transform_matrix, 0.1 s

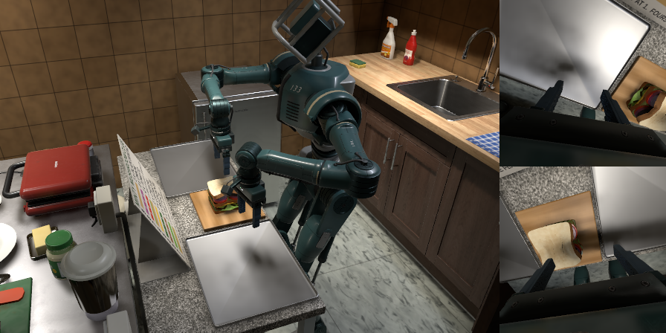R 388 70 150, 0 1 -100, 9 -100 -1, 110. L 364 370 136, 0 0 -100, 29 -96 0, 70. Base. Camera 601 1332 915, -21 -83 -52, -97 24 0
right matrix: 0.996 0.091 0.003 0.388 0.091 -0.996 0.005 0.070 0.003 -0.005 -1.000 0.150; gripper: 0.110
left matrix: 0.956 0.294 0.004 0.364 0.294 -0.956 -0.003 0.370 0.003 0.004 -1.000 0.136; gripper: 0.070
base: 0.000 0.000 0.000

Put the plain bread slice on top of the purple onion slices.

right matrix: 0.996 0.090 0.001 0.388 0.090 -0.996 0.003 0.015 0.001 -0.003 -1.000 0.160
left matrix: 0.956 0.295 0.003 0.364 0.295 -0.956 -0.002 0.370 0.003 0.003 -1.000 0.136
